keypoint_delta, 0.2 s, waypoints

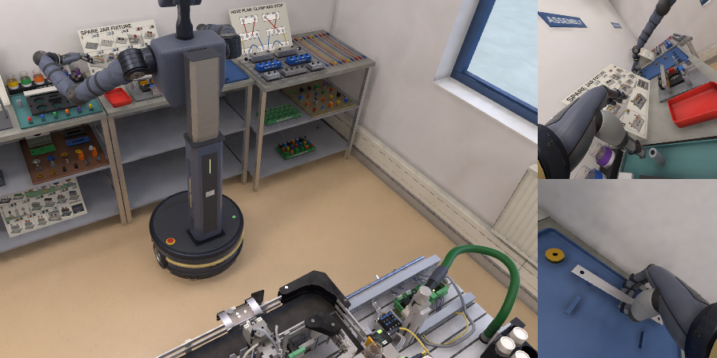R -372 1224 2553, 0 100 0, -53 0 85, 12, tips 15 32 124, 24 59 125, 6 59 125, -10 41 58, -21 41 53. L -852 1105 2039, 33 86 38, -56 50 -66, 96, tips 15 12 123, 21 -106 124, 4 -106 125, -13 -107 122, -28 -104 102. Base. Camera 1247, 5 65 76, 100 -8 0

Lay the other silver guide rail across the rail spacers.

R500496500494500510506500490t503524491i497487496m499489495r500500499l500500499 L500500500 B500500500
